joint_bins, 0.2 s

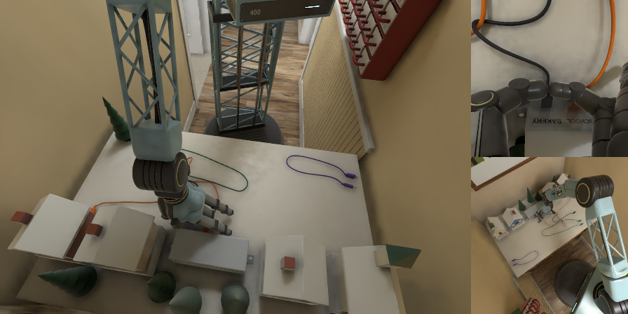R joints 43 64 16 85 -17 32 -94, 703 -380 20, 7 7 -100, 31 95 9, 0, tips 0 -14 156, 30 108 170, 0 9 158, -30 108 170. Torso joints 657. Base. Camera 923 -321 676, -52 15 -84, 24 97 2

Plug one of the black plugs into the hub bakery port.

128 128 128 128 128 128 128 0 128 126 130 128 130 126 128 130 129 128 126 129 128 128 128 128
